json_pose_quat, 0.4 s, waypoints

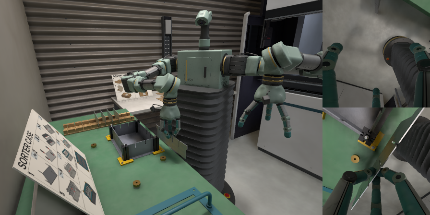R 444 45 93, 0 0 -100, -93 37 0, 0, tips 0 -9 146, 5 3 146, -6 3 146. L 350 401 201, 0 0 -100, 50 -86 0, 142, tips 0 82 147, 71 -41 147, -71 -41 147. Base. Camera 1041 464 472, -75 -58 -32, -61 79 -3
{"right": {"position": [0.444, 0.045, 0.093], "rotation": [0.002, -0.563, 0.826, -0.001], "gripper": 0.000, "thumb": [0.000, -0.009, 0.146], "index": [0.005, 0.003, 0.146], "middle": [-0.006, 0.003, 0.146]}, "left": {"position": [0.350, 0.401, 0.201], "rotation": [0.001, 0.965, 0.261, -0.001], "gripper": 0.142, "thumb": [0.000, 0.082, 0.147], "index": [0.071, -0.041, 0.147], "middle": [-0.071, -0.041, 0.147]}, "base": [0.000, 0.000, 0.000]}

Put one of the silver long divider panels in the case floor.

{"right": {"position": [0.449, -0.022, 0.167], "rotation": [0.001, -0.560, 0.829, -0.002], "gripper": 0.011, "thumb": [0.000, 0.007, 0.137], "index": [-0.016, -0.009, 0.132], "middle": [0.013, -0.007, 0.132]}}
